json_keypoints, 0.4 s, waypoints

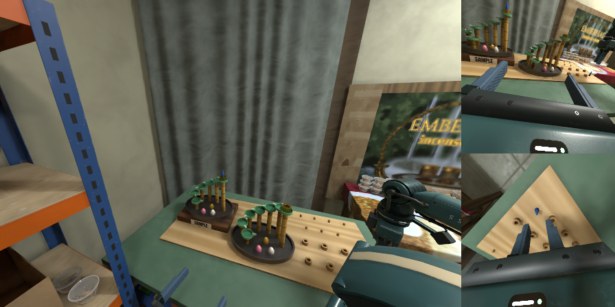R 105 -619 111, 1 0 -100, -7 100 0, 29. L 344 -156 112, 33 -94 7, -94 -34 0, 110. Base. Head -38 18. Camera 103 -57 533, 75 -58 -31, -61 -79 0
{"right": {"points": [104.0, -618.8, 231.2, 106.4, -643.2, 111.2, 102.9, -594.0, 111.3]}, "left": {"points": [303.9, -43.6, 103.6, 282.8, -178.2, 112.1, 405.3, -134.5, 111.8]}, "base": [0.0, 0.0, 0.000], "head": [-0.662, 0.313]}

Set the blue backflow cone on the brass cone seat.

{"right": {"points": [102.7, -618.8, 182.6, 104.7, -643.3, 62.7, 101.5, -595.0, 62.6]}, "left": {"points": [303.9, -43.7, 102.8, 282.8, -178.3, 111.4, 405.3, -134.7, 111.0]}}
